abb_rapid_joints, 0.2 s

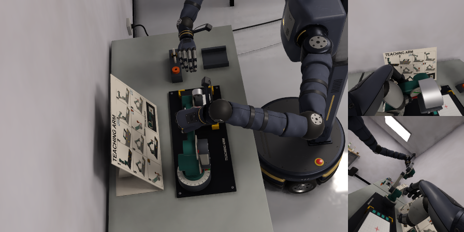R joints 98 24 -123 87 -136 -40 -133, 524 91 201, 0 76 -65, 0 65 76, 52, tips 15 13 124, 21 80 126, 4 80 125, -12 81 122, -28 82 109. L joints 88 75 -65 83 105 -71 28, 568 419 331, 3 -57 -82, -99 -13 5, 10, tips 13 -20 124, 21 -47 125, 5 -43 121, -12 -47 122, -28 -58 109. Torso joints 679. Base. Camera 521 1337 1625, 6 -58 -81, -99 6 -12
T_ROB_R: MoveAbsJ [98.5,24.3,-123.2,87.0,-135.7,-40.2,-132.9], vmax, fine, tool0;
T_ROB_R: g_MoveTo 52.1;
T_ROB_R: Set_thumb [15.1,13.1,124.2];
T_ROB_R: Set_index [21.0,80.2,125.7];
T_ROB_R: Set_middle [4.0,80.3,125.4];
T_ROB_R: Set_ring [-12.5,80.8,121.7];
T_ROB_R: Set_little [-27.6,82.5,108.9];
T_ROB_L: MoveAbsJ [88.4,75.3,-64.5,82.8,104.9,-70.8,27.6], vmax, fine, tool0;
T_ROB_L: g_MoveTo 10.1;
T_ROB_L: Set_thumb [12.7,-20.1,123.7];
T_ROB_L: Set_index [21.1,-47.4,124.7];
T_ROB_L: Set_middle [5.1,-42.9,121.3];
T_ROB_L: Set_ring [-12.5,-46.6,122.0];
T_ROB_L: Set_little [-27.9,-57.8,108.7];
Set_torso [679.4];
Set_base [0.0,0.0,0.0];

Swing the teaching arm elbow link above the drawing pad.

T_ROB_R: MoveAbsJ [98.4,24.4,-123.2,87.0,-135.7,-40.2,-133.0], vmax, fine, tool0;
T_ROB_R: g_MoveTo 52.3;
T_ROB_R: Set_thumb [15.9,12.7,124.2];
T_ROB_R: Set_index [21.6,81.0,125.1];
T_ROB_R: Set_middle [4.0,79.9,125.3];
T_ROB_R: Set_ring [-12.5,80.5,121.8];
T_ROB_R: Set_little [-27.5,82.7,108.9];
T_ROB_L: MoveAbsJ [89.1,74.5,-64.0,81.8,105.1,-72.0,26.5], vmax, fine, tool0;
T_ROB_L: g_MoveTo 0.0;
T_ROB_L: Set_thumb [18.4,-54.6,112.5];
T_ROB_L: Set_index [18.4,-28.6,115.0];
T_ROB_L: Set_middle [5.1,-42.1,120.8];
T_ROB_L: Set_little [-27.7,-57.9,108.7];
Set_base [0.2,0.0,0.0];
